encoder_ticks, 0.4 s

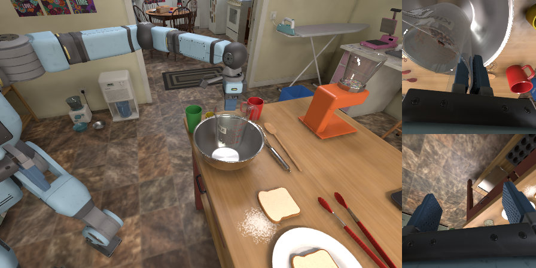R joints 91 11 -72 97 -87 108 -94, 511 32 358, 0 0 -100, 0 100 0, 94. L joints 85 71 -85 81 91 -88 40, 608 614 214, 3 -6 -100, -50 86 -7, 7. Torso joints 338. Camera 805 63 592, -37 65 -66, 87 49 -1
3082,2173,1229,3148,1059,3276,982,94,3019,2857,1084,2975,3086,1045,2506,7,338

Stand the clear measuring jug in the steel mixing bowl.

3082,2173,1229,3149,1059,3276,982,94,2996,2857,1081,2974,3086,1072,2504,0,338
